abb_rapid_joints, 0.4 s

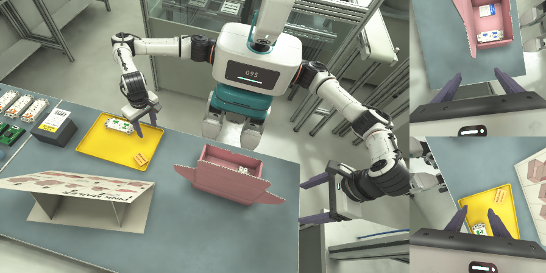R joints 95 71 -80 110 97 -103 -23, 407 -354 958, 0 1 -100, 89 -45 0, 62. L joints 102 34 -73 57 98 -109 -63, 570 252 1066, 1 -23 -97, -100 2 -1, 100. Torso joints 308. Base. Camera 837 -46 1701, -53 -8 -84, -27 96 8
T_ROB_R: MoveAbsJ [94.6,70.8,-79.8,109.7,96.8,-102.9,-23.3], vmax, fine, tool0;
T_ROB_R: g_MoveTo 61.6;
T_ROB_L: MoveAbsJ [101.8,34.3,-73.2,56.9,98.3,-108.8,-63.5], vmax, fine, tool0;
T_ROB_L: g_MoveTo 100.4;
Set_torso [308.0];
Set_base [0.0,0.0,0.0];

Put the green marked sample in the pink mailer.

T_ROB_R: MoveAbsJ [94.2,83.5,-81.5,103.2,93.3,-102.3,-61.3], vmax, fine, tool0;
T_ROB_R: g_MoveTo 66.6;
T_ROB_L: MoveAbsJ [101.9,34.3,-73.2,56.8,98.3,-108.9,-63.5], vmax, fine, tool0;
Set_base [0.0,-0.1,0.0];
